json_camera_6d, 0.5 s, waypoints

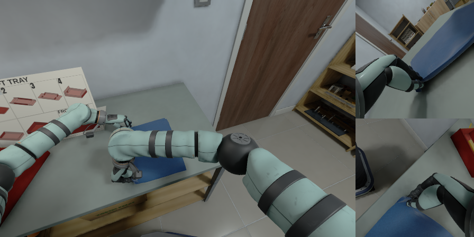R -169 221 496, 33 58 75, -89 45 5, 0, tips 11 31 105, 17 40 105, 2 39 106. L -238 49 660, 33 57 75, -89 45 5, 0, tips 13 -30 105, 18 -41 105, 3 -38 105. Base. Head 8 36. Camera 1313, -2 -68 -73
{"right": {"position": [-0.169, 0.221, 0.496], "rotation": [0.312, 0.680, -0.663, -0.890, 0.454, 0.047], "gripper": 0.000, "thumb": [0.011, 0.031, 0.105], "index": [0.017, 0.040, 0.105], "middle": [0.002, 0.039, 0.106]}, "left": {"position": [-0.238, 0.049, 0.660], "rotation": [0.313, 0.687, -0.656, -0.891, 0.451, 0.047], "gripper": 0.000, "thumb": [0.013, -0.030, 0.105], "index": [0.018, -0.041, 0.105], "middle": [0.003, -0.038, 0.105]}, "base": [0.000, 0.000, 0.000], "head": [0.138, 0.629]}

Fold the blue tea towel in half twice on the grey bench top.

{"right": {"position": [-0.177, 0.228, 0.499], "rotation": [0.312, 0.684, -0.659, -0.884, 0.463, 0.061], "gripper": 0.000, "thumb": [0.015, 0.052, 0.096], "index": [0.016, 0.028, 0.099], "middle": [0.004, 0.033, 0.102]}, "left": {"position": [-0.246, 0.055, 0.663], "rotation": [0.313, 0.687, -0.656, -0.887, 0.458, 0.057], "gripper": 0.000, "thumb": [0.015, -0.051, 0.097], "index": [0.016, -0.028, 0.099], "middle": [0.004, -0.033, 0.102]}, "base": [0.000, 0.000, 0.000], "head": [0.138, 0.629]}
